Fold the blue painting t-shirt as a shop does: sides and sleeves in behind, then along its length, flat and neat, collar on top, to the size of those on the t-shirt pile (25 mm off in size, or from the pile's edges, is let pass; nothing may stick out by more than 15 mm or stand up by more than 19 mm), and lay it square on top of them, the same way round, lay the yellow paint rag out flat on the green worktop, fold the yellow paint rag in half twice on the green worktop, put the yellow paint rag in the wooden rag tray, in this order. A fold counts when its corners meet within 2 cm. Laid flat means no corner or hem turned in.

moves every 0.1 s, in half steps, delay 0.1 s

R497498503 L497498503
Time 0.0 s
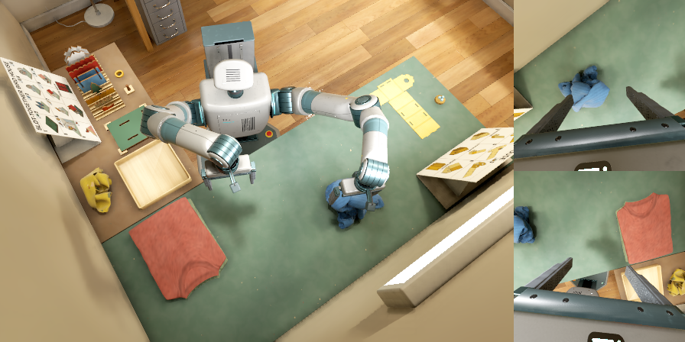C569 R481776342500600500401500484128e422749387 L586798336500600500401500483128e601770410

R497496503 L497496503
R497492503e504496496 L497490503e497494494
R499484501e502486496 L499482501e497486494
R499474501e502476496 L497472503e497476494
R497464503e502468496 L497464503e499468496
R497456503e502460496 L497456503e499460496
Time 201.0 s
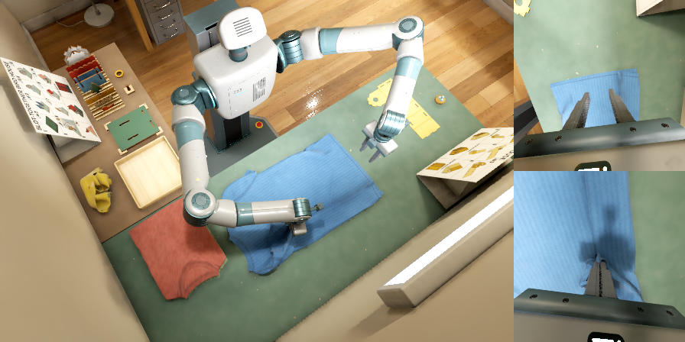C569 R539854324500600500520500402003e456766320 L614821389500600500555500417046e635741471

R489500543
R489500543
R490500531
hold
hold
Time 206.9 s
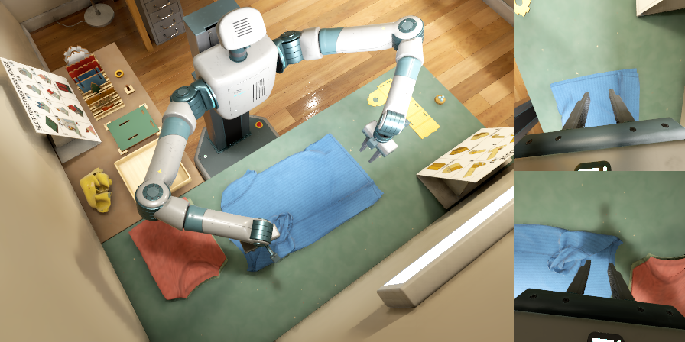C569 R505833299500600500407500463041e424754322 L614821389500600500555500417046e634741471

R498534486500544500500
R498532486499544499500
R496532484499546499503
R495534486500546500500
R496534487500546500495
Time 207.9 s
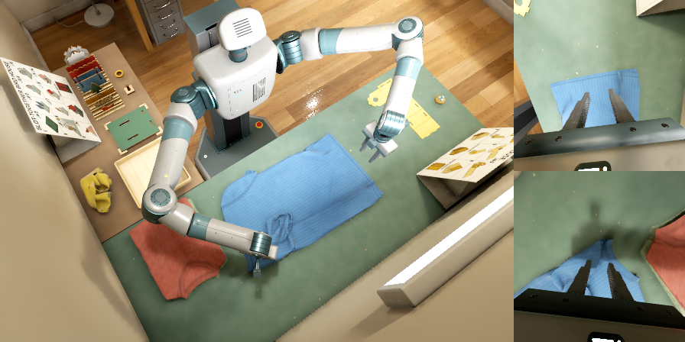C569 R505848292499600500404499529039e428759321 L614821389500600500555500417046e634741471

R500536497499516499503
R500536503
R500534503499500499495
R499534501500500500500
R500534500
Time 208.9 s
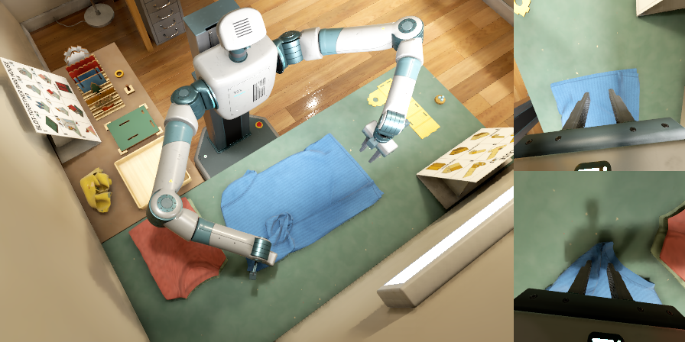C569 R505860291500600500408499539035e429765319 L614821389500600500555500417046e634741471

R499498501
hold
R499498501500500500492
hold
R499498501500500500493
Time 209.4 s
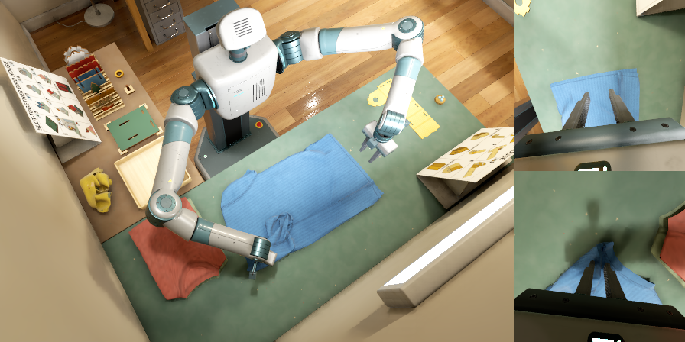C569 R505860291500600500408500539023e429766319 L614821389500600500555500417046e634741471

hold
R500498503500500500493
hold
R500498503500500500495
hold
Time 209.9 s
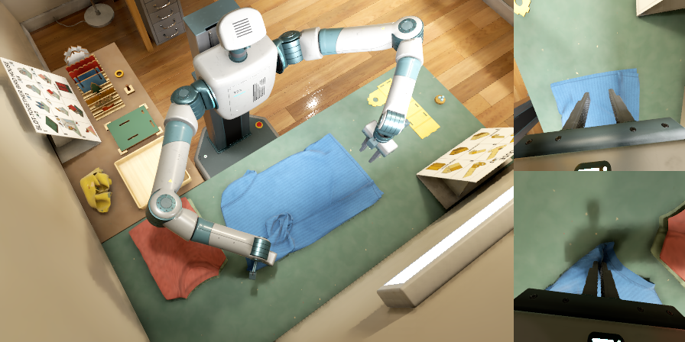C569 R505860291500600500408500539002e429766319 L614821389500600500555500417046e634741471

hold
hold
R500496500e511496500
R502488490
R506476480
R508468473
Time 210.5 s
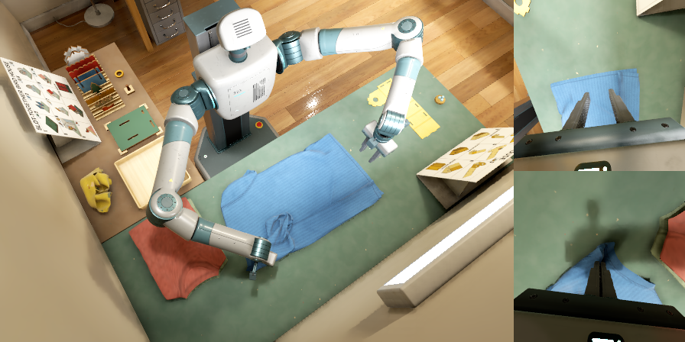C569 R505859290500600500408500539002e430764320 L614821389500600500555500417046e634741471

R510466469
R510466469
R510468469
R512478466
R513492464
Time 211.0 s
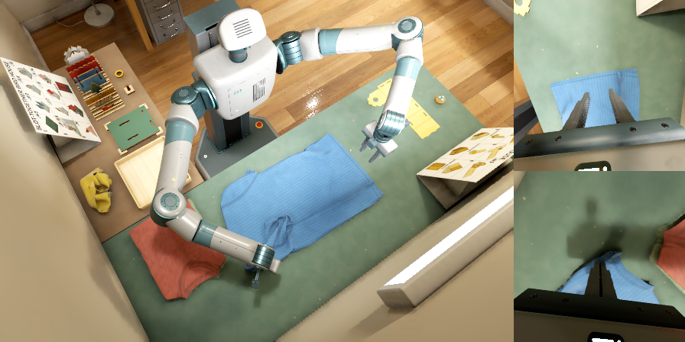C569 R508852283500600501408500539002e434763320 L614821389500600500555500417046e634741471

R514504459
R514510459
R514510459e547516497
R513508461
R510510469
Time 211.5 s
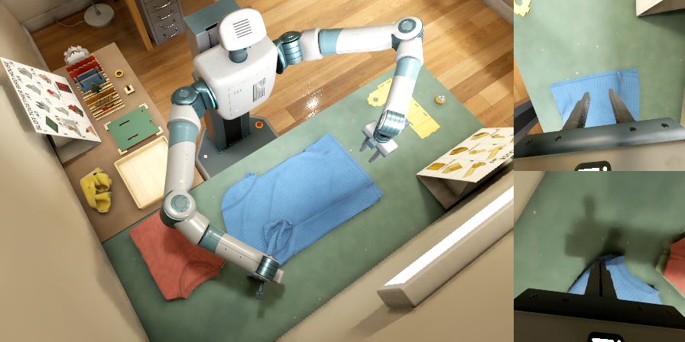C569 R511854274500600501408500539002e442766319 L614821389500600500555500417046e634741471

R506514478
R505516485
R505514487
R505514487
R503514486
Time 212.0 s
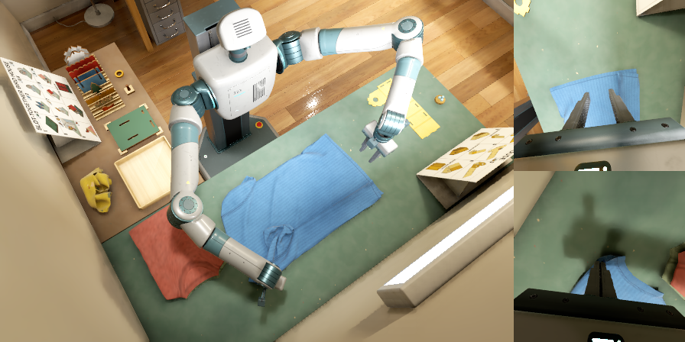C569 R513858270500600500408500539002e446770319 L614821389500600500555500417046e634741471

R502510490
hold
hold
hold
hold
hold
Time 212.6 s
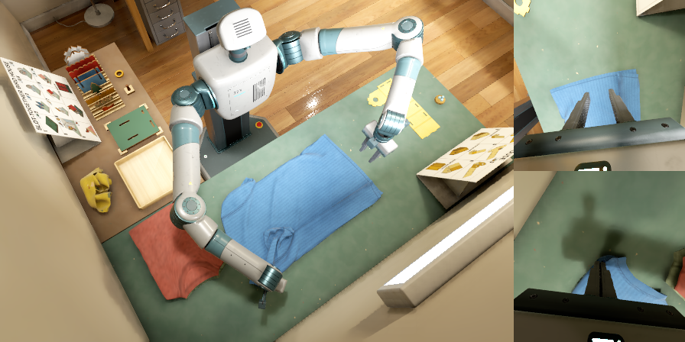C569 R513859268500600500408500539002e447771319 L614821389500600500555500417046e634741471

R499500501500500500514
R500500503500500500508
R500500503
hold
hold
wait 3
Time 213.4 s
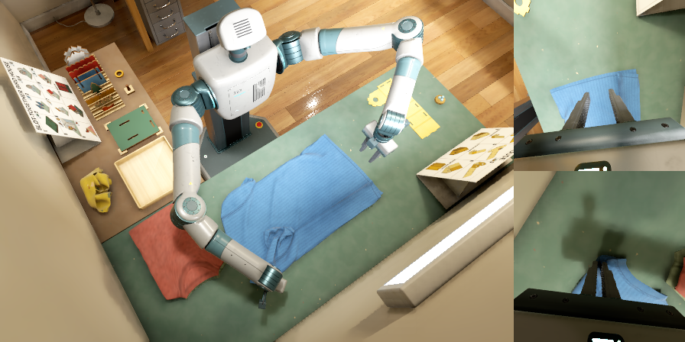C569 R513860268500600500408500539010e447771319 L614821389500600500555500417046e634741471

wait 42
R499496501500500500510
R499490501
R499480501500500500505
R499466501
R497454506500500500505 L497498503
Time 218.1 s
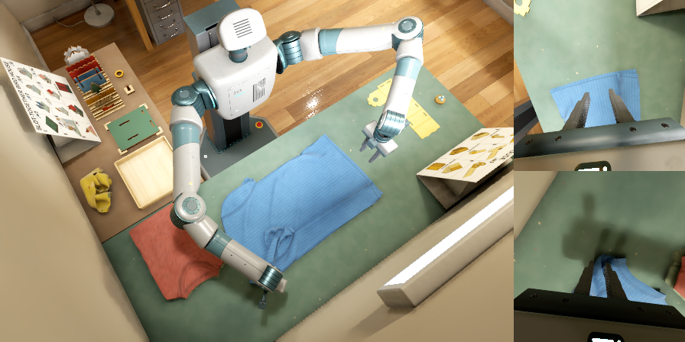C569 R513857268500600500408500539025e447770319 L614821389500600500555500417046e634741471

R498444513 L496496504
R495440527500494500500e487462504 L494494508
R493440542500482500500 L491490511
R491440558500472500503 L487488515
R489444570500466500500 L482484519
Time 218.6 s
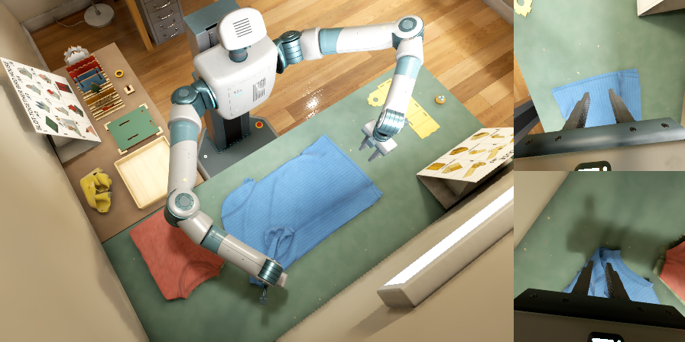C569 R512845274500600500405500531033e441762320 L613820390500600500555500417046e634740472

R489444579500464500500 L481482521
R489444582500464500500 L481482521
R487444583501464501504 L481482521
R486446584501464501500e467466512 L481482521
R484446586503464500500 L482482519
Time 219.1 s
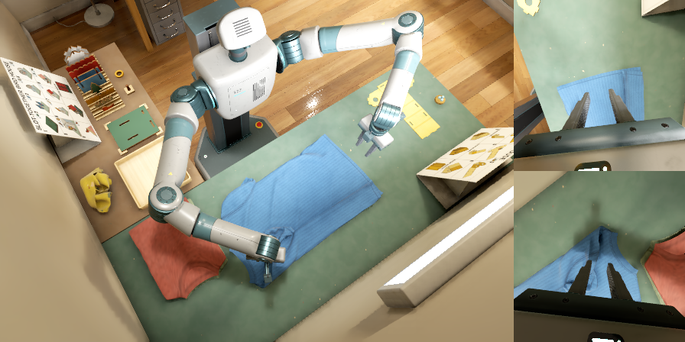C569 R510834291500600499400500504037e431754322 L609816394500600499555500417046e634739476

R484446586503464500500 L484482521
R486446584503464500503 L482482522
R489446585501464501500e480470511 L482482522
R489446585501464501500 L482484522
R489448585501464501500 L482484522
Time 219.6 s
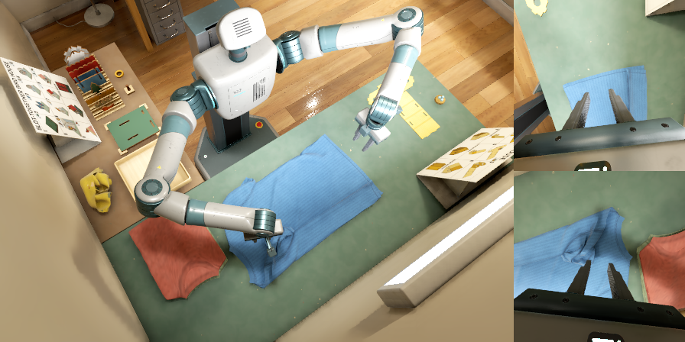C569 R508822309500600499403500477040e424747325 L606813398500600499555499417046e634737479

R487448586503464500504 L482484522
R486448584503464500500e485472514 L482482522
R486446582501464501500 L482482522e494488511
R486446582500464500500 L482482522
R489456568500470500500 L485486519
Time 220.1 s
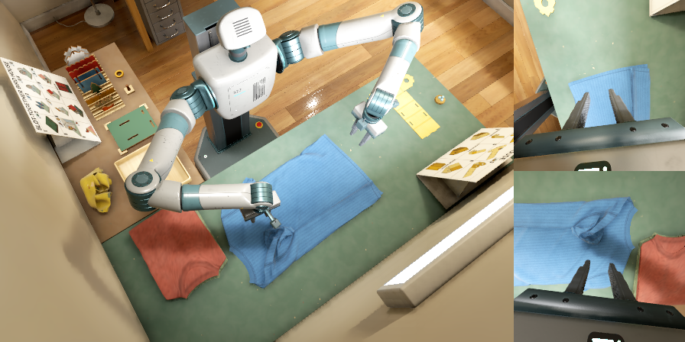C569 R505811327500600499412500452044e420740328 L602809403500600499555499417046e633735482

R491474541 L490490512
R497490517503492500505
hold
R499500501501500501496
R499498501
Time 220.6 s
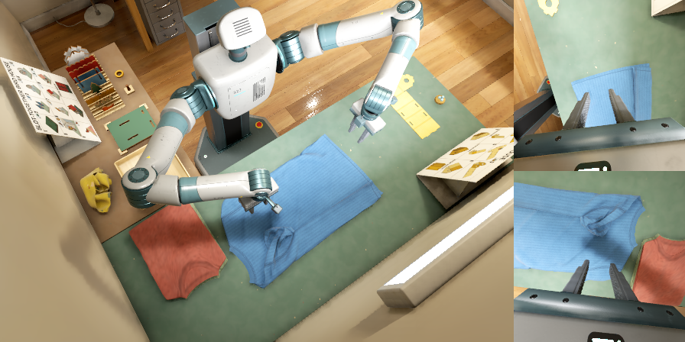C569 R504808332500600500417500445046e419739328 L601808404500600500555500417046e633734483

hold
hold
hold
hold
R499492501e501494499 L499492501e500492494
R499478501e501480499 L499478501e500480494
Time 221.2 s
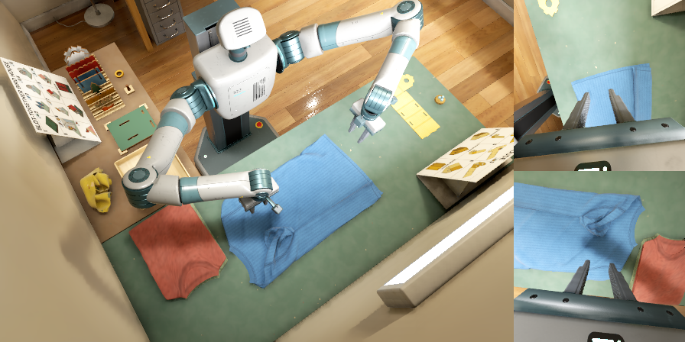C569 R504808332499600500416499445046e420739328 L601808404500600500555500417046e633734483

R499460501e501464499 L499460501e500462494
R499444501e501452499 L499444501e499450496
R499432501e501444501 L499432501e497444497
R499438501e501446501 L499438501e499448496
R499444501e503450500 L499444501e499452496
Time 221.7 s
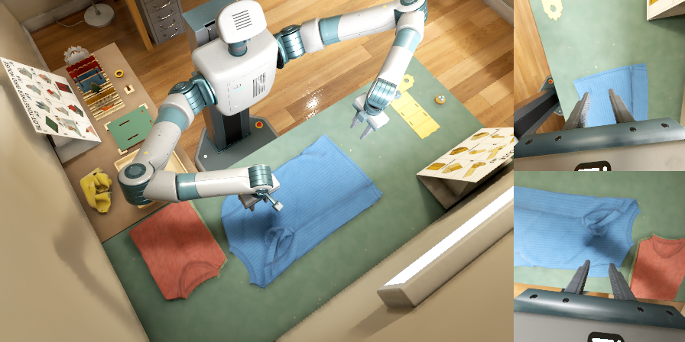C569 R504796331500600500416500445046e420728329 L601796404500600500555500417046e633724483

R499450501e503454497 L499450501e500454494
R499450501e503454497 L499450501e502452496
R498448504e503452497 L499448501e502450496
R498448504e501450499 L498448504e502450496
R497446503e501448499 L498446504e500448494
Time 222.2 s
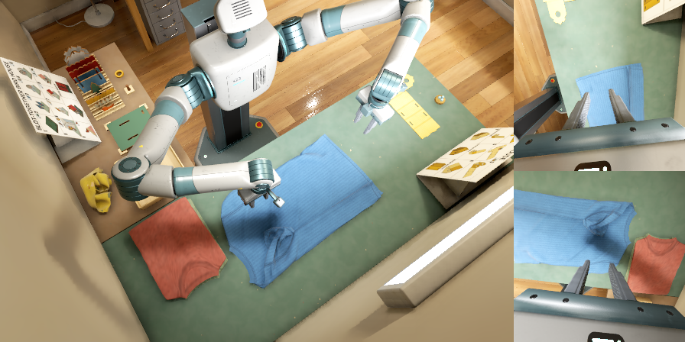C569 R504786332499600500416500445046e420718329 L601786404500600500555500417046e633713483

R499448501e501448499 L499448501e500448494
R499458501e503454497 L499456501e502452493
R499472501 L499472501
R499488501
hold
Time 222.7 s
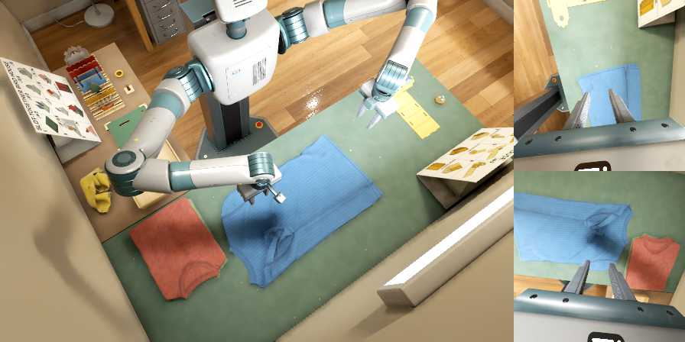C569 R504778332499600500416499445046e420709329 L601778404500600500555500417046e633705483

hold
hold
hold
R503512500500504500503 L494514508
R509528497500508500496 L488532514500498500500
R514552492500512500500 L482558522
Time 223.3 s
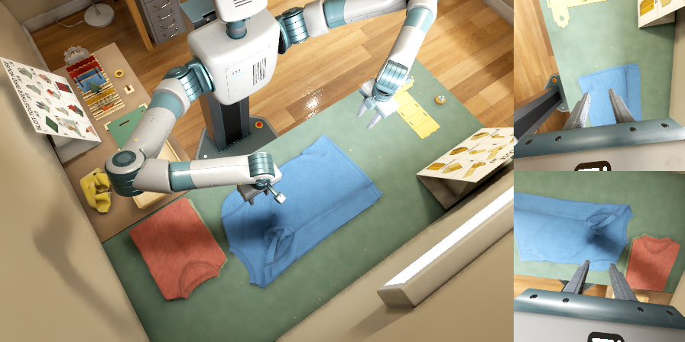C569 R505779331499600500416499446049e420710328 L601780405500600500555500417046e634706483

R522566488500516497497e525524482 L476574527500498500503e513522496
R525576485499518499500 L472586532500498500500
R525578485499520499497 L468590536500496500495
R525580485500520500500 L468592536
R523580484500520497497 L470592536500496500500e513538488
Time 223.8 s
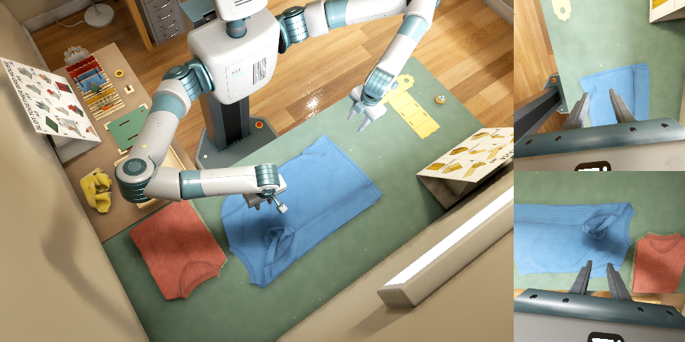C569 R509794328499600500410499457036e426716324 L596797410500600500557500418044e637712483

R525578482500520497500 L469592534
R523578481499520499497e534536487 L469592534500496500500
R525578482499520499500 L469590534
R523578484499520499497 L469590534499496501503e520570484
R525578485499520499500 L470592536
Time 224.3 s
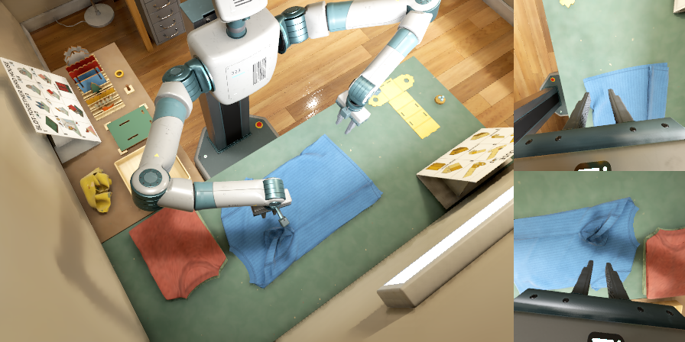C569 R515812324500600500404500471027e433724321 L590817417501600500559500419044e640722479

R523580484499522499496 L470592536499496501494
R523580484500522500500 L470592536500496500500e513576479
R523576481499520499500 L469590534e513588485
R522570482499518499500e536540494 L472584532
R519562485499516499500 L475574529500498500500
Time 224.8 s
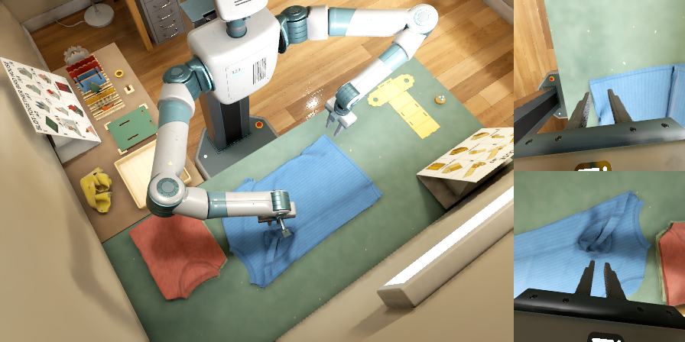C569 R520829320500600500401500487023e441734319 L584837425500600500561500421041e643739476

R514546492499512499500 L481554523
R510530496499508499503 L485536516
L490516510
R501504501500502500494
hold
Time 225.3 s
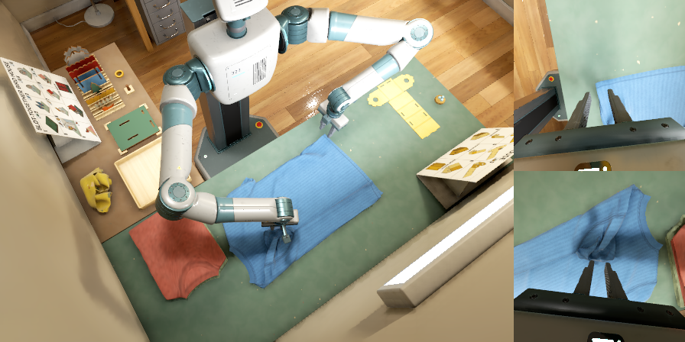C569 R523838319500600500400500494020e444737319 L580847429500600500562500421041e643746474

hold
hold
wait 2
R517514503499504499503 L499500501
R535532505499506499500
R551544507500508500495
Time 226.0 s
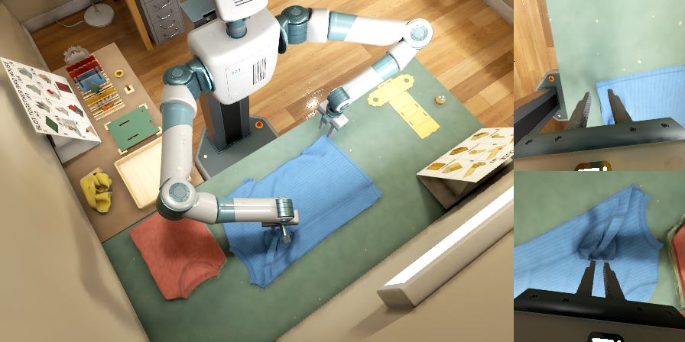C569 R525839319500600500400500495023e447739319 L580847429500600500562500421041e643746474

R555548509500510500493
R554546508500510500500e565532508
R549546509499508499500
R534542504499506499500
R517538503
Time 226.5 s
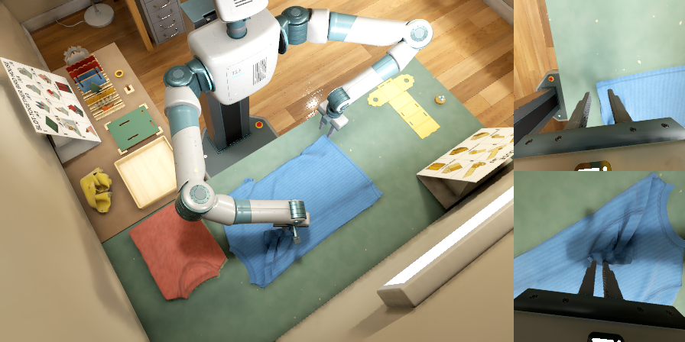C569 R536850320500600500400500502016e460746320 L580847429500600500562500421041e643746474

R503536500
R497538500
R497538500
R499536499
R499524501
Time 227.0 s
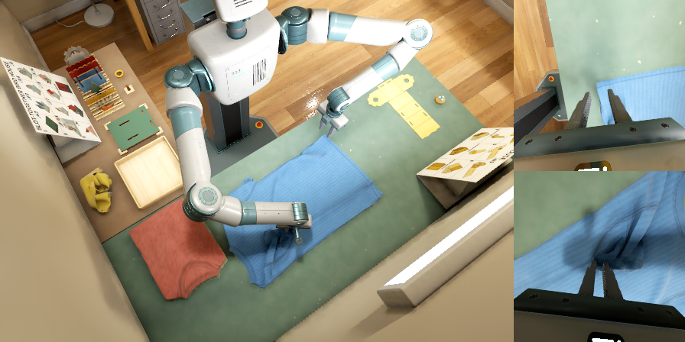C569 R538858320500600500400500503016e462752320 L580847429500600500562500421041e643746474

hold
hold
R497496500
R499480499
R500460500e500476500
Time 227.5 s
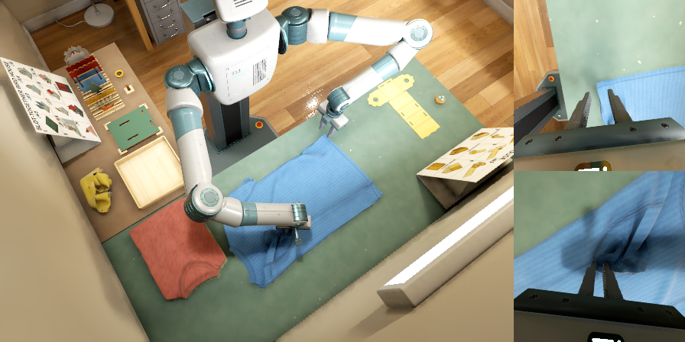C569 R538860320500600500400500503016e462752320 L580847429500600500562500421041e643746474

R500444500
R494442500
R470462500
R448480500
R429494498e442490491
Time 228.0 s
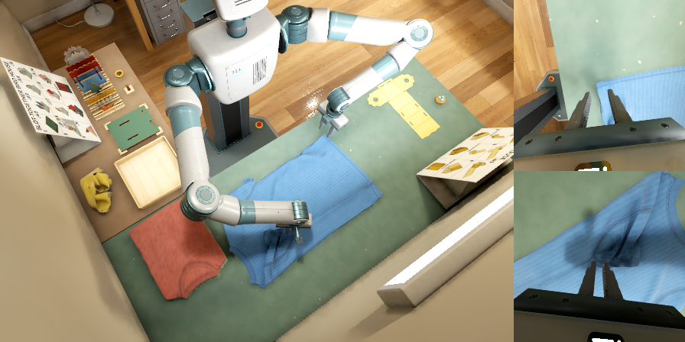C569 R536851320500600499400501503016e457746319 L580847429500600500562500421041e643746474

R424498497
R421500497
R427500497
R446514498
R472524499
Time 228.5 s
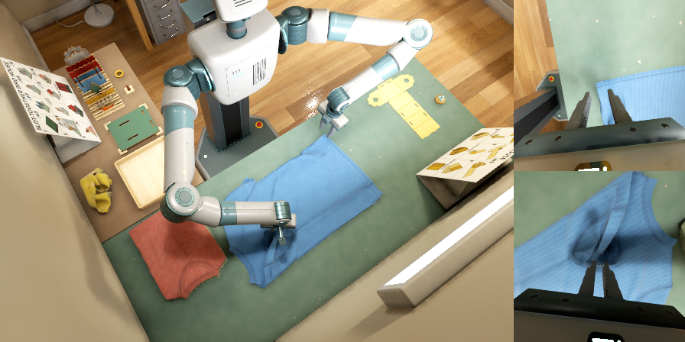C569 R520851319501600499400501503016e443745318 L580847429500600500562500421041e643746474

R490534501
R499536501e513522499
R500536503
R501532501
R499524501
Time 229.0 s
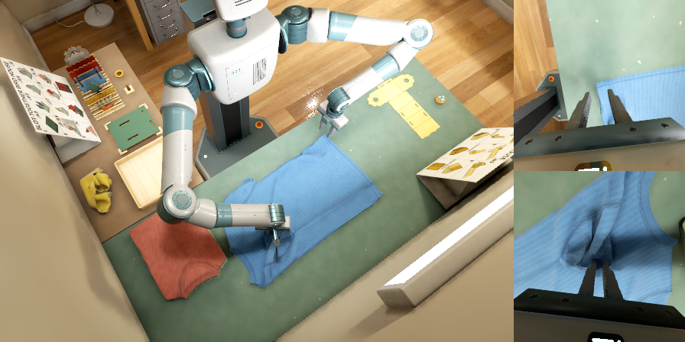C569 R518858319500600500400500503016e444749318 L580847428500600500562500421041e643746474

hold
hold
R499496501
R499480501
R497462500
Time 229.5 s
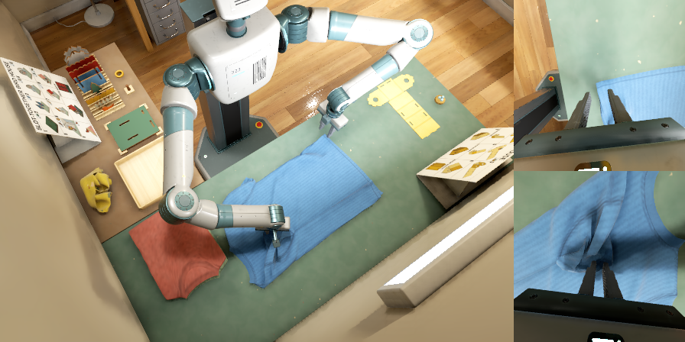C569 R518860319500600500400500503016e444750318 L580847429500600500562500421041e643746474

R497446500e493468501
R494440503500500500505
R485436511
R472432523500500500504
R462432533
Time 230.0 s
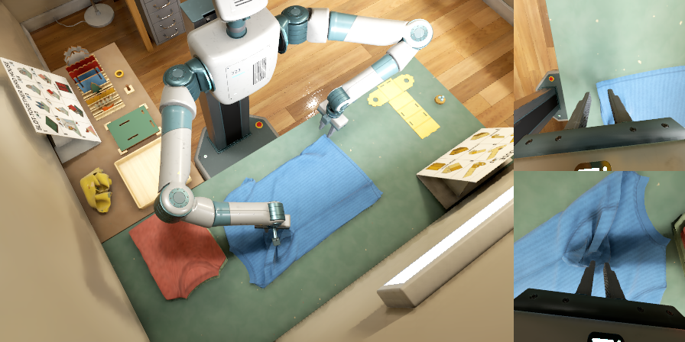C569 R517849319501600499400501503026e439742318 L580847429500600500562500421041e643746474

R459432538501500501505e459456506
R459432538
R462434535
R472452526
hold
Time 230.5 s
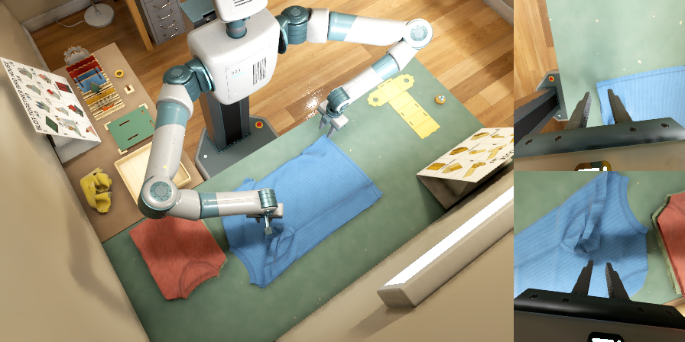C569 R509835327501600499400501503030e430733320 L580847429500600500562500421041e643746474

hold
hold
hold
L499498501
R497500506500496500500
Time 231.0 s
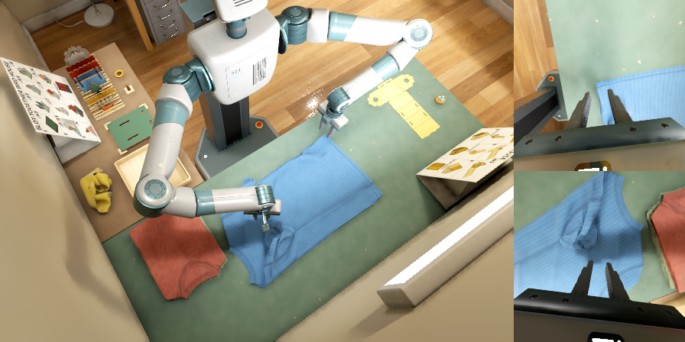C569 R508833328500600500400500503030e429733320 L580847428500600500562500421041e643746474

R493502510500486500500
R488504517500476500504
R482504519499466499500
R479506522499458499497e487502501
R476508525500454500500
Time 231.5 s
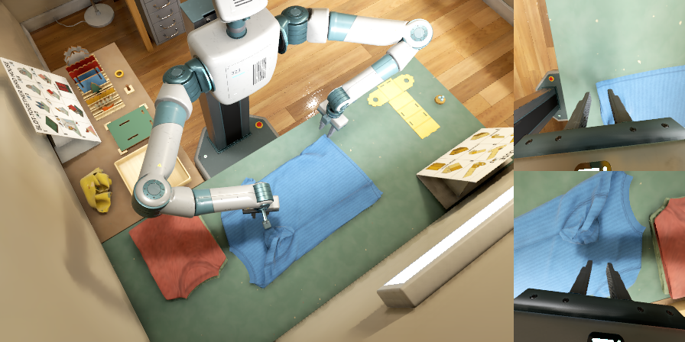C569 R505834331501600500401500484032e427734320 L580847428500600500562500421041e643746474

R476508525500454500500
R476510525500456500500
R476508525500456500500
R476508525500454500500
R476508525500454500503
